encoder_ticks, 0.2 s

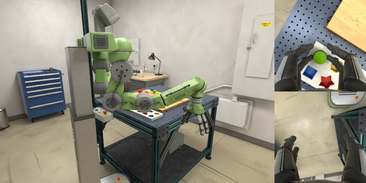R joints 24 -20 91 43 117 152 2, 451 -364 89, 0 0 -100, 0 100 0, 126, tips 18 -74 147, 18 74 147, -18 74 147, -18 -74 147. L joints 63 -19 73 59 44 -115 111, 321 615 48, 24 24 -94, 71 -71 0, 35, tips 18 25 146, 18 -26 146, -18 -26 147, -18 26 147. Torso joints 660. Base. Camera -224 -949 523, 45 86 -25, 89 -46 -1
2325,1819,3088,2537,3375,3776,2074,126,18,-74,147,18,74,147,-18,74,147,-18,-74,147,2768,1837,2875,2720,2552,739,3314,35,18,25,146,18,-26,146,-18,-26,147,-18,26,147,660,0,0,2048

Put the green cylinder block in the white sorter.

2325,1819,3088,2537,3375,3775,2074,126,18,-74,147,18,74,147,-18,74,147,-18,-74,147,2768,1837,2875,2720,2552,738,3314,49,18,33,146,18,-33,146,-18,-34,146,-18,34,146,660,0,0,2048
